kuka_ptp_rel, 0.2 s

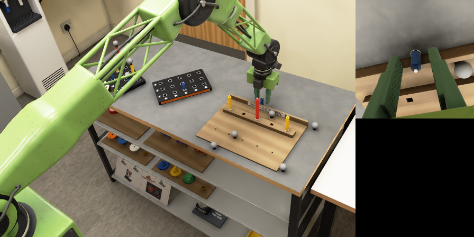R joints 9 70 72 0 38 -10, 1030 -159 37, 0 0 -100, 0 -100 0, 36. Torso joints 816. Base. Camera 32 -697 1034, 51 53 -68, 61 -78 -15

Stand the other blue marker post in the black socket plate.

PTP_REL {A1 -0.02, A2 0.28, A3 -0.13, A4 0.00, A5 -0.14, A6 0.02}
